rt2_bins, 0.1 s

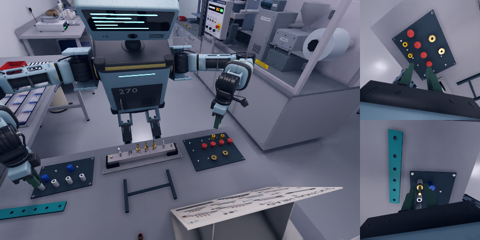R 471 -423 63, 0 0 -100, -97 -26 0, 22. L 433 319 152, 0 0 -100, 71 -70 0, 32. Base. Camera 947 -57 657, -73 27 -63, 30 95 6

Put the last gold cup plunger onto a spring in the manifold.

0 128 128 128 128 128 128 255 128 128 128 128 128 128 181 128 128 128
